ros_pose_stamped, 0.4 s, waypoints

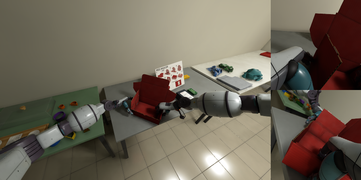R 621 -226 814, 11 11 -99, 44 89 15, 21, tips 23 33 155, 30 75 156, 8 74 152. L 679 15 835, -16 -78 -60, -99 17 4, 119, tips 21 22 147, 30 -139 149, 6 -139 150. Base. Head 0 42. Camera 157 0 1516, 74 0 -67, 0 -100 0
right_pose: {position: {x: 0.6206, y: -0.2262, z: 0.8137}, orientation: {x: 0.228, y: 0.970, z: 0.067, w: 0.040}}
right_gripper: {position: 0.0207}
right_thumb: {thumb_x: 0.0231, thumb_y: 0.0332, thumb_z: 0.1555}
right_index: {index_x: 0.0303, index_y: 0.0750, index_z: 0.1562}
right_middle: {middle_x: 0.0076, middle_y: 0.0737, middle_z: 0.1521}
left_pose: {position: {x: 0.6795, y: 0.0154, z: 0.8353}, orientation: {x: 0.585, y: -0.677, z: 0.274, w: 0.352}}
left_gripper: {position: 0.1190}
left_thumb: {thumb_x: 0.0211, thumb_y: 0.0220, thumb_z: 0.1471}
left_index: {index_x: 0.0299, index_y: -0.1389, index_z: 0.1492}
left_middle: {middle_x: 0.0058, middle_y: -0.1391, middle_z: 0.1498}
base: {forward: 0.0000, left: 0.0000, turn_left: 0.000}
head: {pan: -0.002, tilt: 0.735}

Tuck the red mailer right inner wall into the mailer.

right_pose: {position: {x: 0.6208, y: -0.2259, z: 0.8139}, orientation: {x: 0.230, y: 0.970, z: 0.069, w: 0.041}}
right_gripper: {position: 0.0016}
right_thumb: {thumb_x: 0.0231, thumb_y: 0.0582, thumb_z: 0.1495}
right_index: {index_x: 0.0303, index_y: 0.0630, index_z: 0.1522}
right_middle: {middle_x: 0.0066, middle_y: 0.0606, middle_z: 0.1451}
left_pose: {position: {x: 0.6790, y: 0.0151, z: 0.8350}, orientation: {x: 0.584, y: -0.678, z: 0.273, w: 0.353}}
left_thumb: {thumb_x: 0.0210, thumb_y: 0.0220, thumb_z: 0.1471}
left_index: {index_x: 0.0298, index_y: -0.1358, index_z: 0.1493}
left_middle: {middle_x: 0.0059, middle_y: -0.1392, middle_z: 0.1497}
base: {forward: 0.0001, left: 0.0000, turn_left: 0.000}
